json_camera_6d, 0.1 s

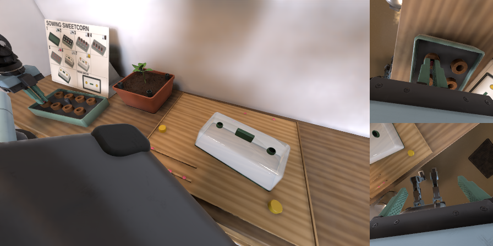R 239 120 76, 0 67 74, 70 53 -48, 110. L -589 -95 551, 0 67 74, 27 -71 65, 8. Base. Head 46 48. Camera 408, 0 -67 -74
{"right": {"position": [0.239, 0.120, 0.076], "rotation": [0.717, -0.515, 0.470, 0.697, 0.529, -0.483], "gripper": 0.110}, "left": {"position": [-0.589, -0.095, 0.551], "rotation": [-0.964, -0.198, 0.178, 0.266, -0.711, 0.651], "gripper": 0.008}, "base": [0.000, 0.000, 0.000], "head": [0.798, 0.831]}

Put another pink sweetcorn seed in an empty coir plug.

{"right": {"position": [0.239, 0.120, 0.076], "rotation": [0.717, -0.515, 0.470, 0.697, 0.529, -0.483], "gripper": 0.110}, "left": {"position": [-0.589, -0.096, 0.551], "rotation": [-0.965, -0.195, 0.175, 0.262, -0.712, 0.651], "gripper": 0.008}, "base": [0.000, 0.000, 0.000], "head": [0.798, 0.831]}
